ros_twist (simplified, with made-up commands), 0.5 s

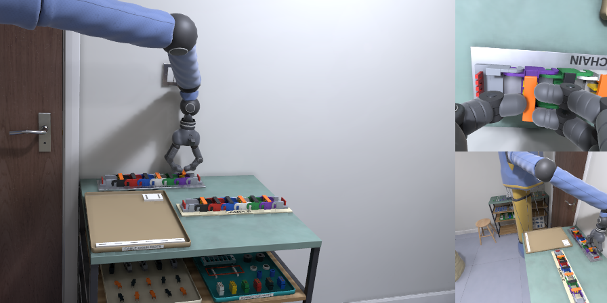R 918 -286 56, -3 3 -100, -77 64 4, 6, tips 0 -17 159, 15 12 160, -15 12 161. Base. Camera -618 -1371 717, 83 48 -29, 52 -85 10

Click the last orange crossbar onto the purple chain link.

twist: {linear: {x: -0.010, y: -0.005, z: -0.014}, angular: {x: 0.15, y: -0.15, z: 0.01}}
gripper: {position: 0.000}
thumb: {thumb_x: 0.000, thumb_y: 0.000, thumb_z: 0.000}
index: {index_x: 0.000, index_y: 0.000, index_z: 0.000}
middle: {middle_x: 0.000, middle_y: 0.000, middle_z: 0.000}
cmd_vel: {linear: {x: 0.000, y: 0.000}, angular: {z: 0.001}}
